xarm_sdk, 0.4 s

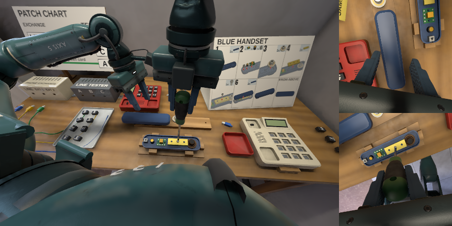R 293 68 208, -2 0 -100, 11 -99 0, 32. L 348 224 126, -2 -25 -97, -100 8 0, 50. Base. Head 21 48. Camera 103 28 397, 63 24 -74, 35 -94 0
right.set_servo_cartesian([292.8, 68.0, 207.9, -179.9, 1.4, 6.4])
right.set_gripper_position(244)
left.set_servo_cartesian([347.8, 224.3, 126.4, 179.9, -14.5, -94.4])
left.set_gripper_position(390)
base.move(0.0, 0.0, 0.0)
head.move(20.6, 47.9)

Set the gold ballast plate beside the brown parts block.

right.set_servo_cartesian([292.1, 68.3, 204.4, -180.0, 1.2, -29.8])
right.set_gripper_position(1)
left.set_servo_cartesian([348.1, 224.3, 126.6, 180.0, -14.5, -94.4])
base.move(-0.1, 0.0, 0.0)
